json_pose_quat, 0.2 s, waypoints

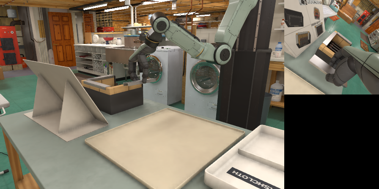R 455 -405 169, 8 13 -99, -28 -95 -14, 27, tips 20 32 148, 30 78 150, 8 78 149, -13 52 68. Base. Camera 1277 37 370, -85 -45 -28, -46 89 -2
{"arm": {"position": [0.455, -0.405, 0.169], "rotation": [0.068, -0.987, 0.144, -0.032], "gripper": 0.027, "thumb": [0.020, 0.032, 0.148], "index": [0.030, 0.078, 0.150], "middle": [0.008, 0.078, 0.149], "ring": [-0.013, 0.052, 0.068]}, "base": [0.000, 0.000, 0.000]}

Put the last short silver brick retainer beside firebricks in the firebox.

{"arm": {"position": [0.431, -0.461, 0.178], "rotation": [0.073, -0.986, 0.148, -0.040], "gripper": 0.012, "thumb": [0.023, 0.064, 0.138], "index": [0.028, 0.063, 0.145], "middle": [0.007, 0.061, 0.143]}}
